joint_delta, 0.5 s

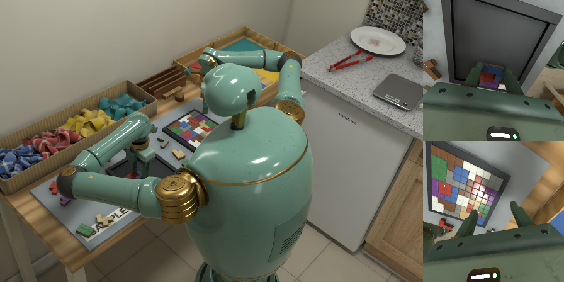R joints 109 62 -98 107 -121 105 -26, 499 -320 93, 0 0 -100, 61 -79 0, 72. L joints 89 28 -84 114 117 -116 34, 436 81 43, 0 0 -100, -100 0 0, 47. Torso joints 226. Base. Camera -439 812 1215, 46 -59 -67, -73 -67 9

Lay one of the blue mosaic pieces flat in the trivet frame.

L489501499496486504492497 B500500500
